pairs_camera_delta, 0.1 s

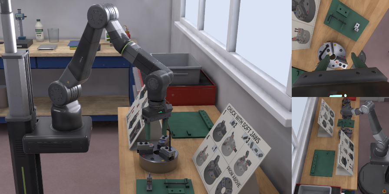R 42 152 1452, -1 94 33, -83 18 -53, 70. Base. Camera 805, 1 -94 -33

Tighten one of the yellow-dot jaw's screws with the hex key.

position x=+20 y=-5 z=+17 rotation rx=+0.1 ry=-0.1 rz=+0.1 | base forward=+0 left=+0 turn_left=+0.0
